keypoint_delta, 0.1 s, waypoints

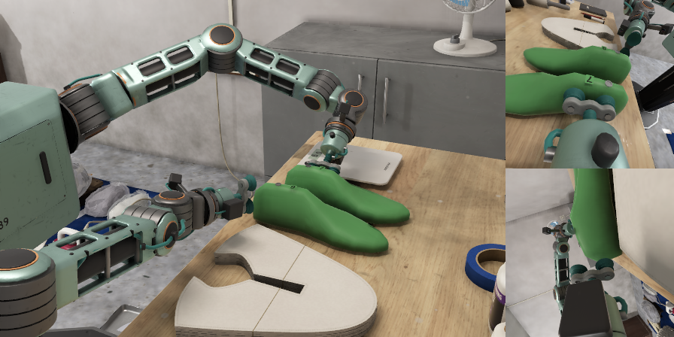R -29 555 960, 69 21 69, -15 98 -15, 40. L 124 573 1068, -42 48 -77, -88 0 48, 40. Camera 637, -2 46 89, 100 4 0

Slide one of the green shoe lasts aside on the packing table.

R500500499 L499501499
